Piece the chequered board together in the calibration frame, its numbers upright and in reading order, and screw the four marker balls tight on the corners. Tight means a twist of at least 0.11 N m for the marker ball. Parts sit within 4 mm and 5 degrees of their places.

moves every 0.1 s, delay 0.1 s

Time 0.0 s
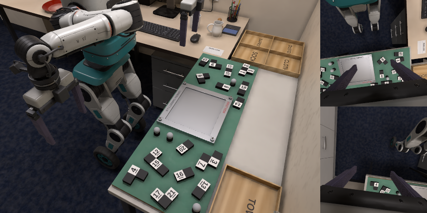C546 R427639361499600499546501589128e474578420 L530630480500600501546499589128e536573554

hold
B501500496
B503500487
B506500475
L500500499 B508500463
R499501499 B511499451
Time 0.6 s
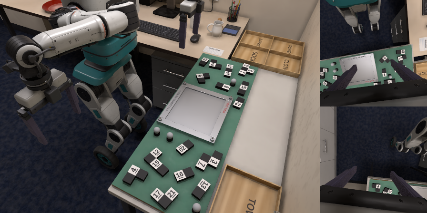C546 R418639361499600499552501585128e469578416 L529630471500600501552499585128e541573545

R498500500 L499500499 B513499442
B515499435
B516499430
B517499427
L500500499 B517499426
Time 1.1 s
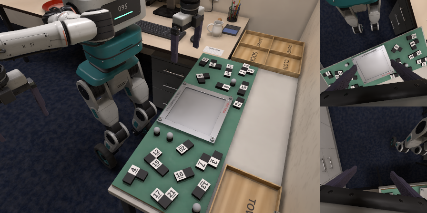C546 R389639362499600499570501571128e454578405 L523630445500600501570499571128e550573518

B516499427
B515499430
B514499436
B513499444
B511500453
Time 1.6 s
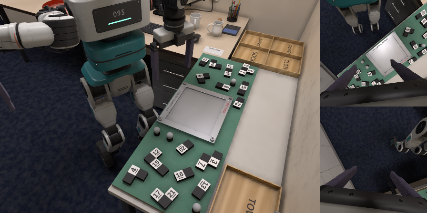C546 R357639372499600500587501550128e430578397 L508630417500600501586499550128e553573479

B508500464
R501500500 B505500476
L501500501 B502500489
R501500499 L501500501 B501500502
B503500514
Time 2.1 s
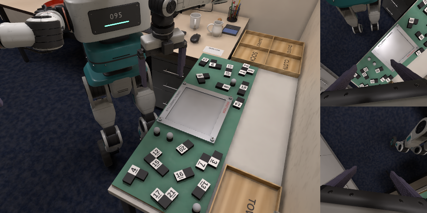C546 R347639378499600500591501542128e420578395 L501630408501600501591499542128e551573463

B506500527
R501500499 L501500500 B509500539
B512500549
R502499500 L501500501 B514501558
B515501565
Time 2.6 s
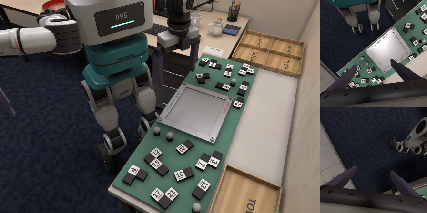C546 R371639359499600500583501556128e440578389 L517630414500600501583499556128e559573477

R501500500 B515501570
L501500500 B516501574
R500500500 B517501575
B517501573
B515501569
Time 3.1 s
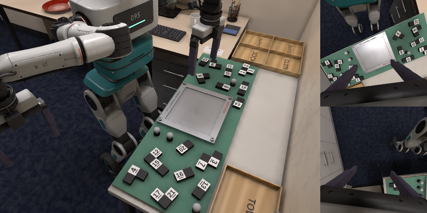C546 R418639338499600499564501577128e476578385 L544630431500600501564500577128e565573503

B514501564
B513501556
R499500500 B511501546
B508500536
B505500524
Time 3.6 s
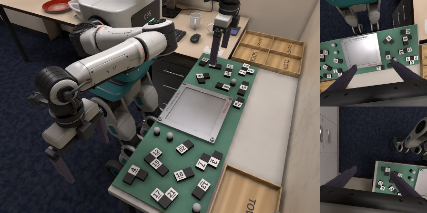C546 R454639331498600499548501588128e501578389 L559630448500600501547500588128e566573523

R498500500 B502500511
R498500500 L499500499
hold
hold
L500500500
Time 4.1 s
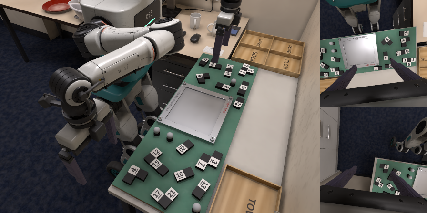C546 R457639331499600499546501589128e503578390 L559630450500600501546499589128e565573524

hold
hold
L500507504500500500460
L501516509500500500460
L501521519500501500460
L501522529500501500461
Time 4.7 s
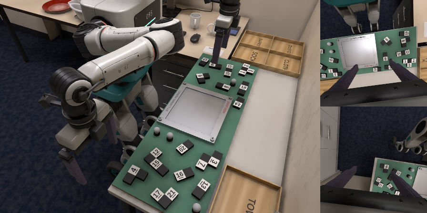C546 R457639331499600499546501589128e503578390 L560636454500600501546499589096e567576529

L501520535500501500500
L501518536500502500500
L500517536
L500516537501501500500
L500516537501501501500e494509537
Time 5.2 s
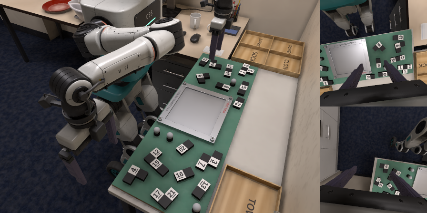C546 R457639331499600499546501589128e503578390 L560646474500600500548499588079e567583549

L501516537501502501500e492509537
L501515537e490511537
L501516537500501500500e488513537
L501516537500502500500e485513537
L501516537
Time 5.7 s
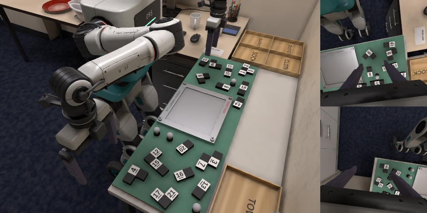C546 R457639331499600499546501589128e503577390 L560655494500600500551500586079e560589570

L501517536501501500500
L502517536501501500500
L501518536501502500500
L501519535
L501519529
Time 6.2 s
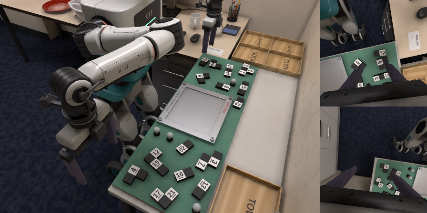C546 R457639331499600499546501589128e503578390 L561665514500600500553500585079e547597589

L501518522500501500500
L501515513
L500512507
L500507502
hold
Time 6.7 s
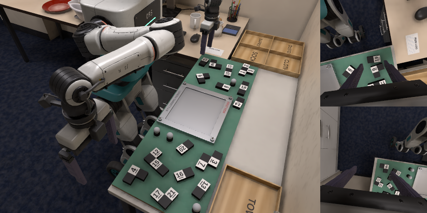C546 R457639331499600499546501589128e503578390 L561673521500600500554500584079e541600594

hold
R481500505502504506460
R462500511505508512460
R457499514506510514460
R458497515506509514465
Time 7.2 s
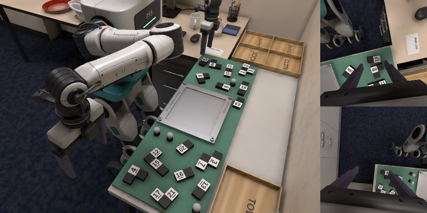C546 R444639335485599505554503584092e503582386 L561673521500600500554500584079e541600594

R461494516506508514500
R463492516506509514500
R465490516506509514500
R466488518506508514500
R467485519506508515500e498513494
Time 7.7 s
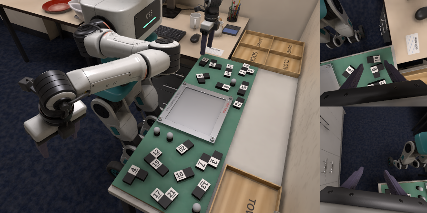C546 R425635343464592519565510576079e501588381 L561672521500600500554500584079e541600594

R469483520506508516500 L500500501
R472482520506508515500
R475482519506508513500
R478480520506508513500
R480478521507508514500
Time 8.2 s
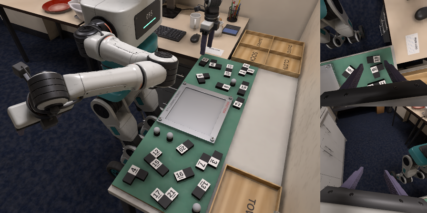C546 R408624354444574537572522566079e499597376 L561672521500600500554500584079e541601594

R483476520507508515500
R485475519507508514500
R488474519507508514500
R490474518506508514500e495513495
R493472518506509514500e494512495 Le501498499
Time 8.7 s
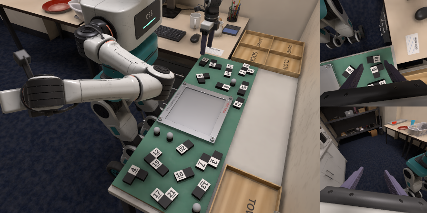C546 R400610365434552554574534558079e496606373 L561673521500600500554500584079e541601594

R496470519507509514500e493513494
R499471518508509514500 Le501498499
R502471517507509514500
R505472516506509513500
R507474516506510512500
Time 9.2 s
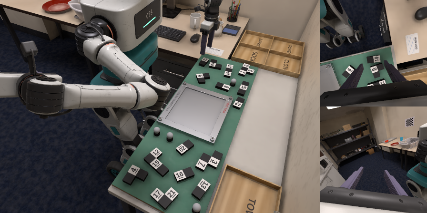C546 R399594375434527570573547550079e492613370 L561673521500600500554500584079e541600594

R511473515507510513500
R514472514507510513500
R517474512506511512500
R519476511506511512500
R521478510506511512500
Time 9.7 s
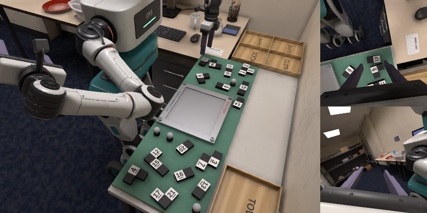C546 R406581382445506583570557543079e488619368 L561672521500600500554500584079e541600594

R523479509505511512500
R526480508504512512500e493508496
R530482507504513511500
R533485506504513511500
R534487505503513511500
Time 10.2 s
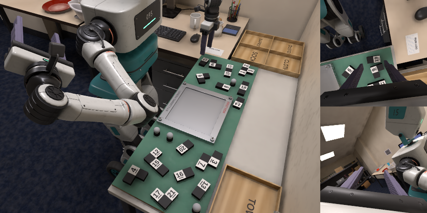C546 R423569387467487594563571532079e483626366 L561672521500600500554500584079e541601594

R536491503502513511500
R535494502501512510500e493506499
R522497501501508506500e497502500
hold
hold
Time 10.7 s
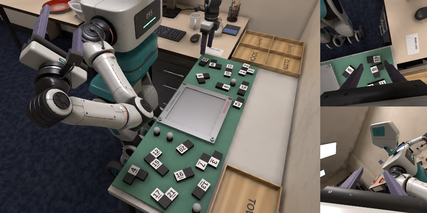C546 R436566389485482597558578523079e480629366 L561673521500600500554500584079e541600594

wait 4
R499500500
hold
hold
hold
R519501500499506505500
R537502498498512509500
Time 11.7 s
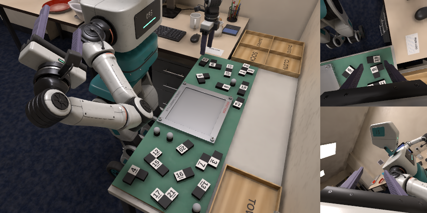C546 R437566389487482597557579522079e479630365 L561672521500600500554500584079e541600594

R542505496498514510500e484512495
R542508496497514510500e471519493
R542512495496514510500e454524490
R541516494494514510500e445522489
R540522492493513510500e442514490
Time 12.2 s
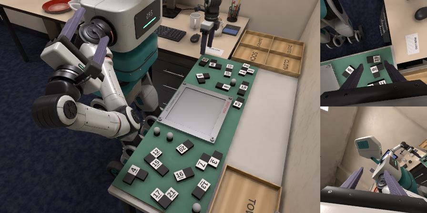C546 R460570387515488598545589504079e461639361 L561673521500600500554500584079e541601594

R540525490492513510500e446506492
R539528489491512509500e454499493
R536530489490511509500e463495494
R533533489489510510500e468493495
R531536489489510511500e466489495
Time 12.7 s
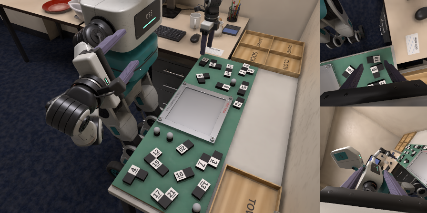C546 R480585382535509593526595481079e438639357 L561673521500600500554500584079e541601594

R528537488489509511500e463484495
R525539487489508511500e463478495
R523541487489507512500e465473495
R521542488490507513500e468468495
R520542490490507513500e474466496
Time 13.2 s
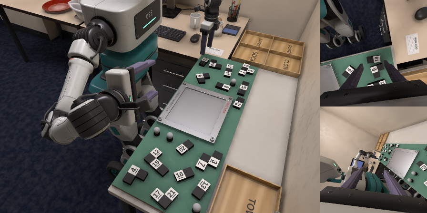C546 R494604376542533584504592461079e422630355 L561672521500600500554500584079e541601594

R519542492490506514500e487473496
R518542494491506514500
R518541496491506514500
R516538498492505514500
R515536500492505514500
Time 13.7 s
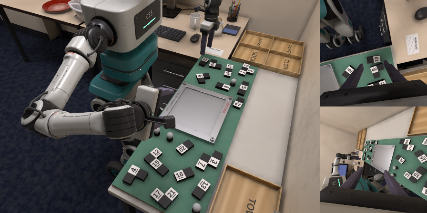C546 R505630373537560571473580446079e420620352 L561672521500600501554500584079e541601594

R515535503492505514500
R515534506491505514500
R515532508490505514500
R514529508490505513500
R513526508489505512500
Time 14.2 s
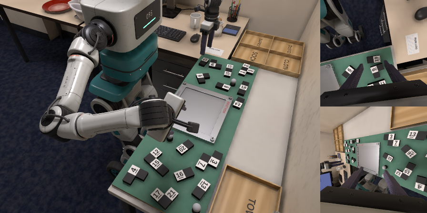C546 R513648376523579556449559438079e433625351 L561672521500600501554500584079e541601594

R512524509488505512500
R511522509488505511500e523498499
R511520507487505510500e521493498
R509516504486505508500e520492499
R507514503485505506500e518491499
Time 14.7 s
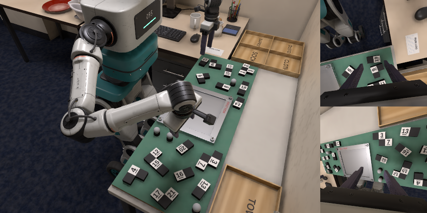C546 R520661380509594534433531433079e446624351 L561672521500600501554500584079e541601594

R505511500485505505500e516490499
R505509497485506505500e516490499
R504507494485506504500e514489499
R502505494486505502500e511489500
R501502496492503501500e506493500
